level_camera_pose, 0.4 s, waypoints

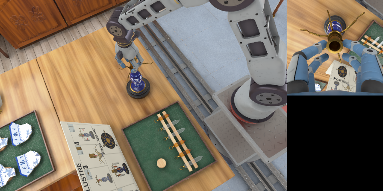R -123 781 544, 0 100 0, 84 0 -54, 33, tips 18 -24 146, 18 24 146, -18 25 147, -18 -24 146. Base. Camera 1037, -7 89 44, 100 8 0
R469695386500600500584500446033t500500500i500500500m500500500r500500500 B500500500

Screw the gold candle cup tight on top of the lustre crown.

R469695386500600500584500446022t500507500i500493500m500492500r500507500
